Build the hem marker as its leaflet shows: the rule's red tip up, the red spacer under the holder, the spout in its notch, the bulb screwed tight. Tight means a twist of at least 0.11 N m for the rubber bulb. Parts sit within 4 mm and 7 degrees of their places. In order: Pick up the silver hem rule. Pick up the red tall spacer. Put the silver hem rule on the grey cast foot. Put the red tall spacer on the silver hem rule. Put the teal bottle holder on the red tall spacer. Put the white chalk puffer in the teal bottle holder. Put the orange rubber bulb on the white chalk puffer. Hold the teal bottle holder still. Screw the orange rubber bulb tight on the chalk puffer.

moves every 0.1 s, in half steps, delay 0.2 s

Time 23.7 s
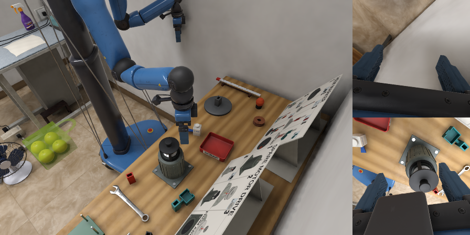C547 R500663380500600500497500400094e443628432 L492673578500600500503500600094e417634561

hold
B501500497
B503499488
B506498475
B509496463
B512495453
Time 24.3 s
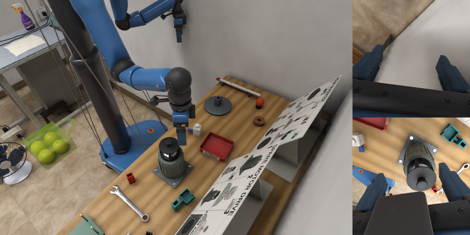C547 R497662377500600500494500400094e442628431 L494673576500600499505501600094e418634561

B514494445
B515494437
B516493431
B517493427
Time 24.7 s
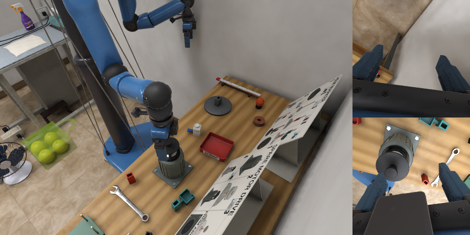C547 R481663361500600500479500402094e436628423 L509673557500600499521501598094e430634555

B518492425
B518492425
B517493429
B516494433
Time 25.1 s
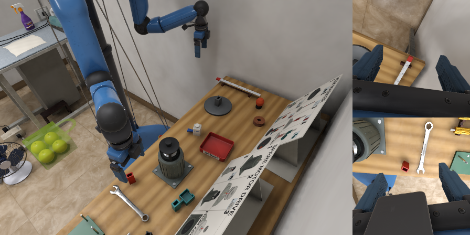C547 R453662343500600500457500410094e423628414 L525673528500600499543501591094e447634544

B515494439
B513495447
B510496457
B508497469
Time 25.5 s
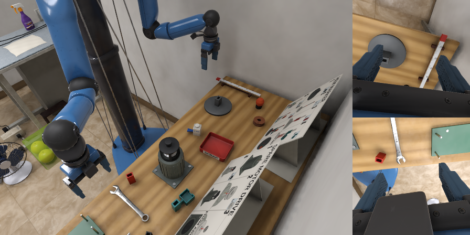C547 R423663331500600500439500421094e407628406 L533673496500600500561500579094e463634527

B505498481
B502499492
hold
hold
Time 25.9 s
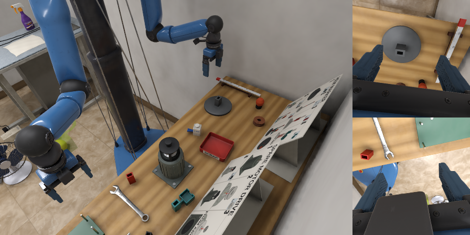C547 R413663329500600500434500425094e403628405 L534673486500600500566500575094e466634522

R500502502 L500504502
R500518500e500518500 L500518500e500518500
R500536498e500536500 L500534498e500536500
R500546498e500544500 L500544498e500544500
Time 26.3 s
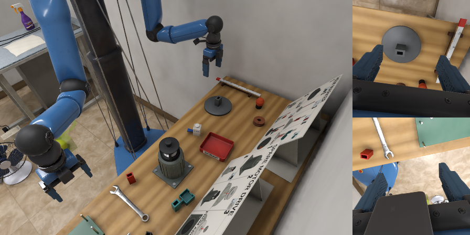C547 R413663329500600500434500425094e403628405 L534673486500600499566501575094e466634521

R500546498e500542502 L500546500e498542500
R500544502e500542502 L500546502e498540500
R500536502e500540500 L500536502e500540500
R500520500e500532496 L500520500e502532498
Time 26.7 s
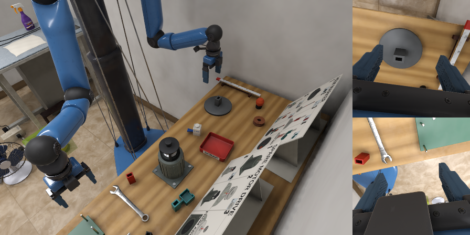C547 R413674329500600500434500425094e403636405 L534684486500600500566500575094e465643522

hold
hold
hold
hold
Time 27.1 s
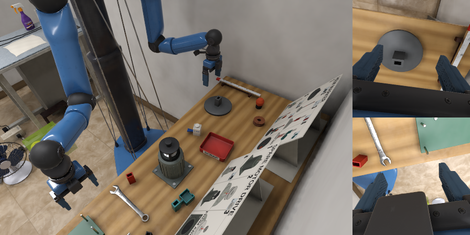C547 R413677329500600500434500425094e403643405 L534687486500600500566500575094e466649521

hold
R502506504502506496500 L504502504
R505514509505514494496 L509506507498500498496
R507522513509522493500 L515508508496500496500
R510526517511528489493 L519510510495500493493
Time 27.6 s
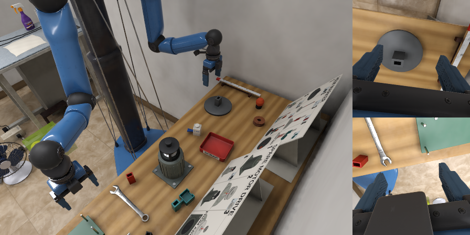C547 R413678329501600500432501426094e403643405 L535688487500600500566500575094e466649521

R510526519511530489500 L523510513495500493500
R510524519513530489500 L523510513495498493490
R510524519513530489500 L523510515495498493500
R510524519513530491495 L523510515497500494500
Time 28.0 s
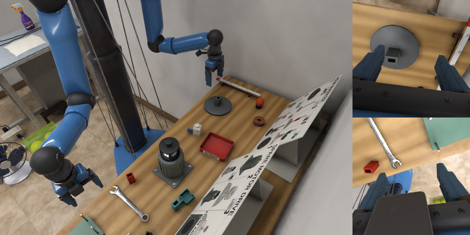C547 R415684333509599507419511442087e402643406 L539690489504600496566501575087e465649521

R510524521515530492500 L521508512497500494500
R512522519515530492500 L521506510495500493495
R512520519515530492500 L519508512495500493500
R512518521517530492495 L521508514495500493497
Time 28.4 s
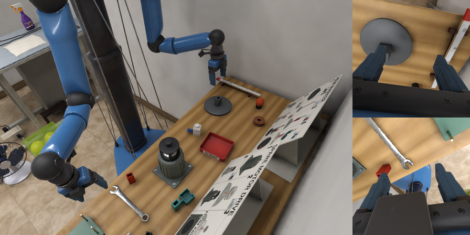C547 R418689337519597514409523464082e400644408 L544692492508599492566500575084e465649521

R512518521517530494500 L521508514495500493500
R512516519517528494500 L521508512495498493500
R512516519517528494500 L523508513497498494500
R512514521519528494495 L523508513497500494495
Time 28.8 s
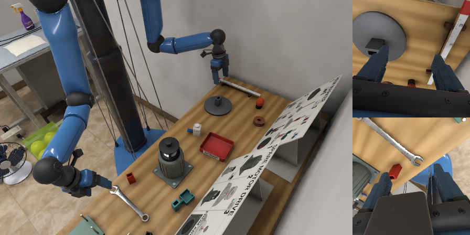C547 R420694342529594521406531490077e400644409 L549694494513598488566501575076e465649521

R512514521519528494500 L521508512495500493500
R512514521519528494500 L519510512495500493497
R510512519521528494500 L519510512495500493500
R510512517521528496496 L519508510495500493497
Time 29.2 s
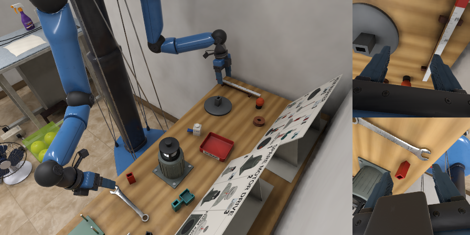C547 R423697346538589526408535515072e399645411 L554696497518597484565500576071e465649520

R510510517521528496500 L521508510495498493500
R510510517521526496497 L523508513495498493497
R512508517521526496500 L521510512497500494500
R512506517523526496500 L521510512497500494500
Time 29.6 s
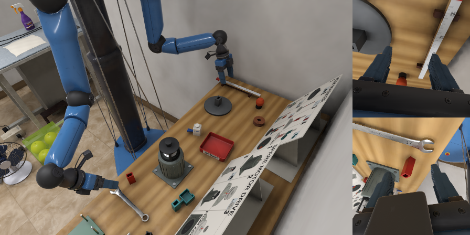C547 R425700350548582531415534540068e398645412 L558698499522595480565500576065e466649520

R510506517523526496500 L521508512495500493500
R510506515523526496496 L521508512495500493495
R510506515525524497500 L521510512495498493500
R511504513525524497497 L521510514495498493497
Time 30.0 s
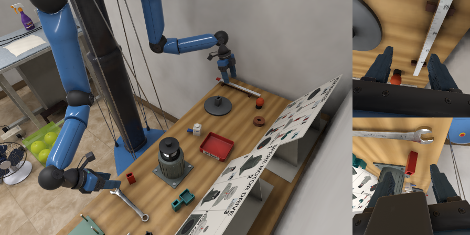C547 R428702354557575533427528562065e397646414 L563700502527594477565500576062e468649520

R509504513525524497500 L521508514497500494500
R508502515525524497500 L521508512497500494497
R510502515525524497500 L521506512495500493500
R511502513525522497497 L521506512494500495500
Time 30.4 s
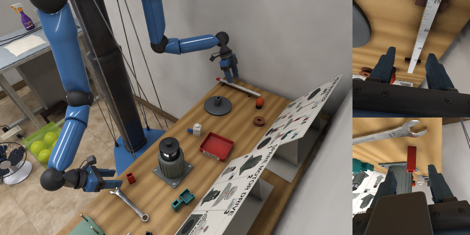C547 R430703357565567535441516579058e397646415 L568703505531591473564500576054e469649519

R509500509520518498500 L517506510496500496500
R505500507514512500500 L511504507
R504500504506506499500 L506500505498498498500
hold
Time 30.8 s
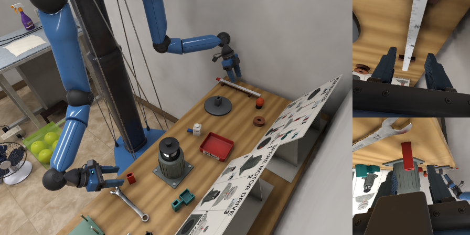C547 R433703360573559535455502589055e396646416 L572704507535589470565500576051e472649520

L498500498500500500500
hold
L500500500
hold
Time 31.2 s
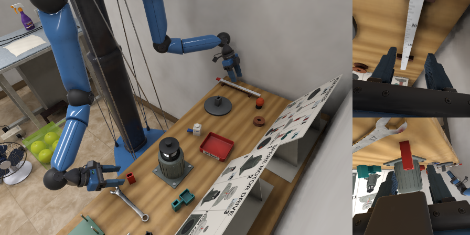C547 R433704361574558535458500591055e396646417 L573704508536588470564500577051e472649520

R504504500500500500497 L500504500500500500497
R510510503 L500512496
R517518508 L503522492
R523528511 L505530490
R529532513500500500492 L507534489500500500494
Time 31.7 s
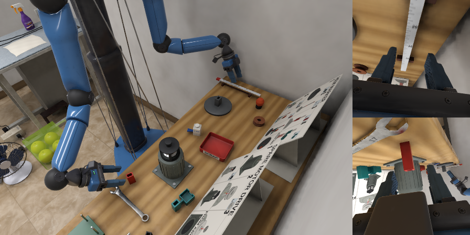C547 R434705361574558535458500591055e397646417 L573706507536588470564500577051e472649520

R529532511 L507536489500498500500
R525528509 L505534490
R519520506 L503524492
R512512505 L500512496
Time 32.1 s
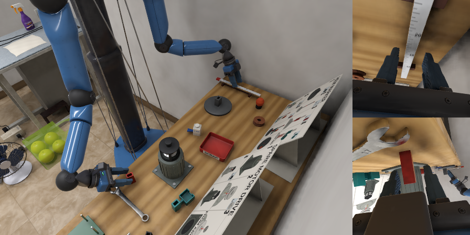C547 R440711364574557535457499590044e398646417 L574713505536588470564500577042e474649520

R504504502500498500500 L500504500
R500500500500498500497 L500502500500500500497
L500500500500500500497
R500500500500500500497
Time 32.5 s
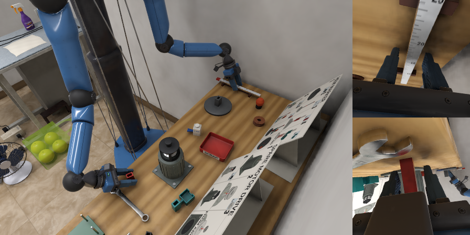C547 R443715365574557536457499590044e399646416 L575717504536588470564500577042e475649520

hold
hold
R500500502500500500460 L500500500500500500461
hold
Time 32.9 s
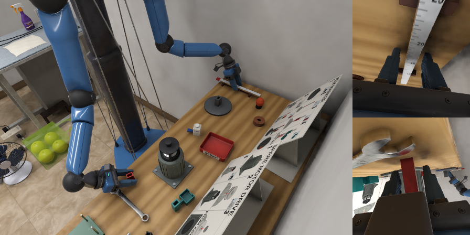C547 R443715364574558536457499590041e399646416 L575717504536588470564500577039e476649520

hold
hold
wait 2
R500488500 L498480498
R500478500 L499456494
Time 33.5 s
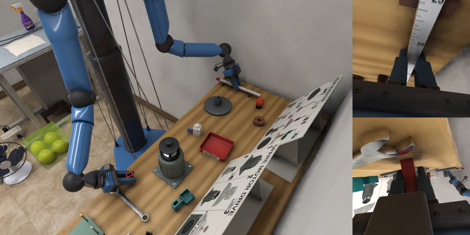C547 R443715365574558536457500590024e399646416 L575717504536588470564500577017e476649520

R502468504 L495436487498498500500
R505462509 L492426479496496500500
R508466519 L497440474492488501500
R511472525 L503464472488478503500
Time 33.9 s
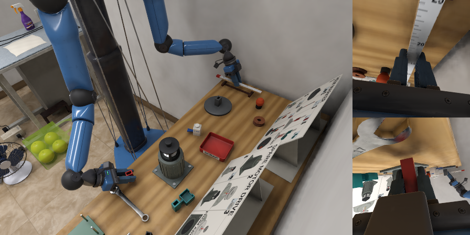C547 R443710365573558536457499590024e399647418 L574709502536588470563501578017e474649519

R514476534 L505478472483474504500
R516478538 L505482474481472504500
R518480540 L505482474481472504500
R516480540 L503482474479472504500
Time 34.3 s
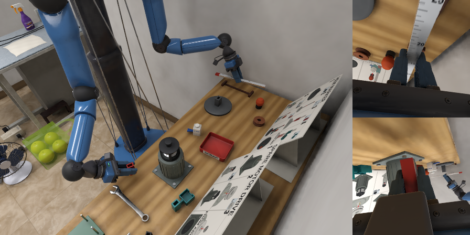C547 R446704370573558536457499590024e399648426 L574699496539586468551509586017e472649519

R514482538 L501480474479472504500
R514484536 L501480474479472506500
R514484536 L499484474479474506500
R516482536 L497486474479474506500
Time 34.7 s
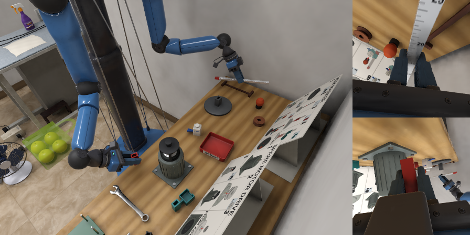C547 R450700379573558536457499590024e398649436 L575695490544583465530524592017e470649519

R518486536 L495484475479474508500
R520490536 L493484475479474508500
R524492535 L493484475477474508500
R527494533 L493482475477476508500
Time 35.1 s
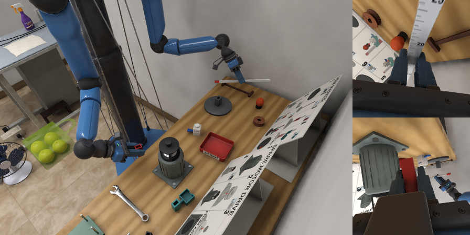C547 R454696387573558536457499590024e397649444 L574692484547580461509540591017e468649520

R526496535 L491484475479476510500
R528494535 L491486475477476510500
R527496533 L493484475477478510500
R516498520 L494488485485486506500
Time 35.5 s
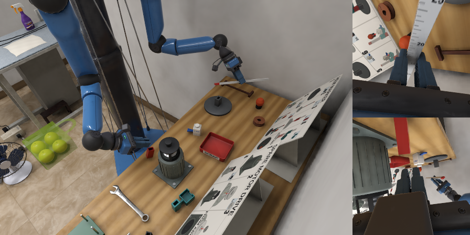C547 R460695395573558536457500590000e395648450 L572689478549576458488554583017e466649520

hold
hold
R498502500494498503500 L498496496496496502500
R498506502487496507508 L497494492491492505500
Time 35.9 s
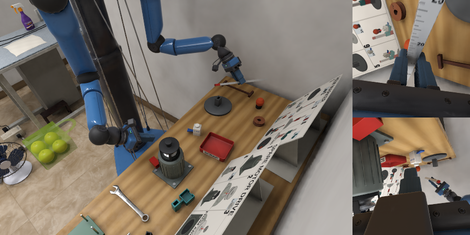C547 R464695399573558536457499590000e393648452 L571686475550574455476562575017e465649521

R496508502481492510500 L493492487487488507500
R492512499474490513509 L490488483483484508500
R490512499470488513500 L490488483483482508500
R490510499470486513512 L490488483483482508500
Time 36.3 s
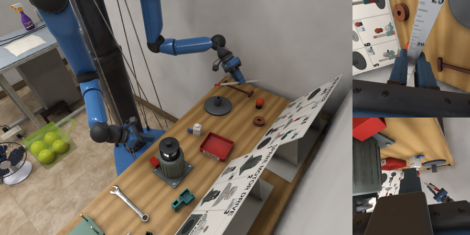C547 R463696399568566532452507588000e391647454 L570685472551572453468566568017e464649521

R490510497472486513500 L490488481481484510500
R488512497472486513503 L490488481481484510500
R488510497473486511500 L490488483481484510500
R488508495473486511503 L488488485481484510500
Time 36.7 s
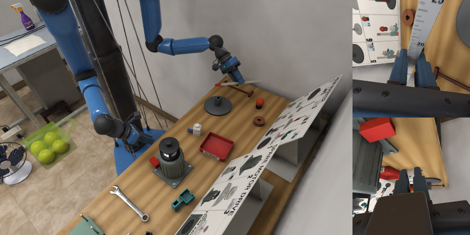C547 R461699399559577523444519580012e389647456 L568683469552570451456571555017e462649522

R487508493473484511500 L488488485481484510500
R487508491473482511503 L488486483481484510500
R489508491473482509500 L488486483483484510500
R491508489473482509500 L488486485483486510500
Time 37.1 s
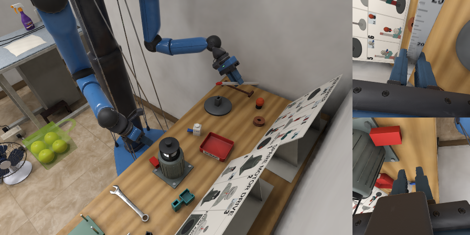C547 R458701398549586512433529568018e386646458 L566680465553567448444574538017e460648523

R491508489475482509500 L488488485481486512500
R491506489475482509511 L488488485481486512500
R491508489473482509500 L487488487481486512500
R493508489473480507516 L487488487481486512500
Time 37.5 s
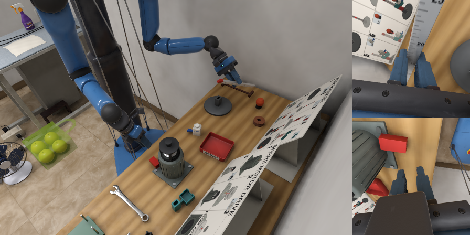C547 R456703395541591500422535551021e383646458 L563678461553564445434572520017e458648524

R493506489475480507500 L487488487481486512500
R493506487475480509504 L487486487481486512500
R495506487475480507500 L486486484483486512500
R497506490475480507500 L486486484483486512500
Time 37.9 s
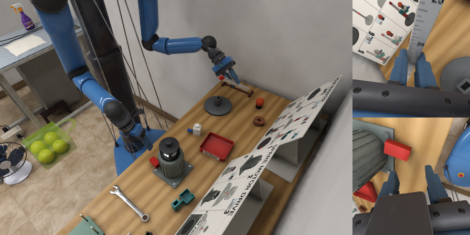C547 R454704392536592488413538531048e380645459 L560675458553561441426567502017e457648525

R497504490475478507500 L486488484480486514500
R499502490475478507500 L487488487480488514500
R501504490475478507500 L487486487480488514500
R503504490477478508500 L485484488480488514500
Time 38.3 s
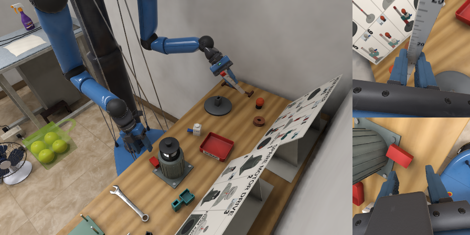C547 R454705390533591475407536508050e376644459 L557672455554558439420557484017e455648527

R503504490477478506500 L485486488480488514500
R505504492475478505500 L487486487480488514500
R507504493475478505500 L487486487482488514500
R507502493477478506500 L485486488482488514500
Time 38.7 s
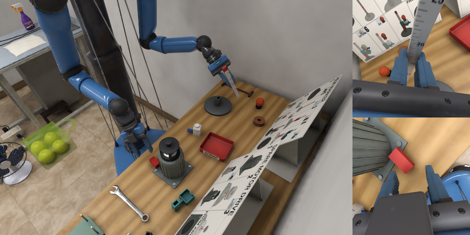C547 R454706387533587465406530486050e374643459 L554669452553555436416544468017e453647528

R509502495477478508500 L485486488480488514500
R510504497477476508500 L485486488480490516500
R510504497477476506500 L485484488482490516500
R510504499477476506500 L485484488482490516500
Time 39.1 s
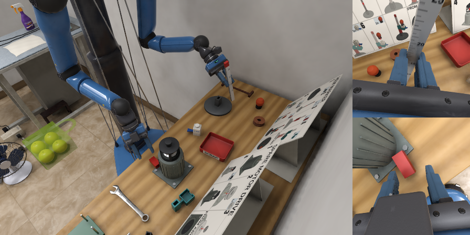C547 R456707386536582455409520465050e371643458 L551666450553552433416529455017e452647530

R512504501477476506500 L485486488480490516500
R514502503477478504500 L485486486482490514500
R510502503481482504500 L489488491487492513500
R506500501488486503500 L492492495489494509500
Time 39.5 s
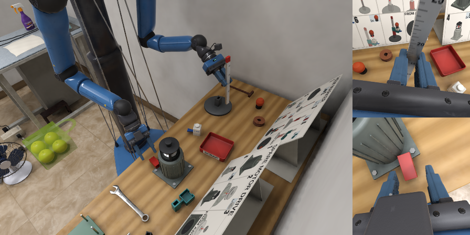C547 R459708386541575448417508445050e369642457 L548663447552549430417511445017e451646531

R502500500494494501500
L498498500
hold
hold
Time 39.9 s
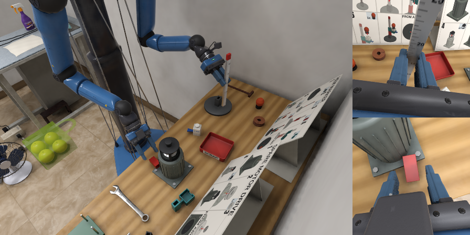C547 R460708386545571445422500437050e368642456 L546662446552547429419501441017e451646532

R504508496
R509516493500498500497
R511524487
R510532485
